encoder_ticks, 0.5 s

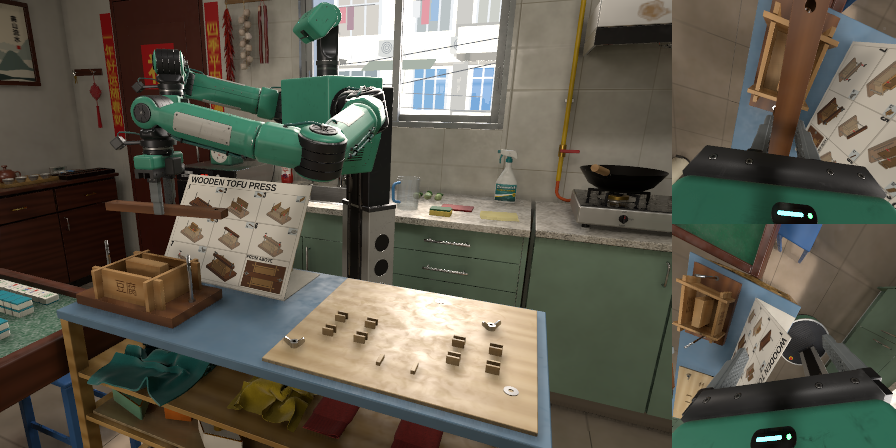R joints 105 27 -88 102 -76 95 -83, 537 -59 371, 0 -1 -100, -34 -94 1, 110. L joints 75 42 -67 91 -101 103 -2, 642 258 245, -1 0 -100, -74 -68 0, 31. Torso joints 751. Base. Camera 825 1280 476, -51 -82 -27, -85 53 0
3238,2351,1043,3211,1184,3134,1098,110,2900,2523,1286,3085,896,3220,2029,31,751,0,0,2048

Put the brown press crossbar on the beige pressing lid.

3238,2351,1043,3212,1184,3133,1099,110,2892,2425,1251,2973,852,3167,1923,22,751,0,0,2048
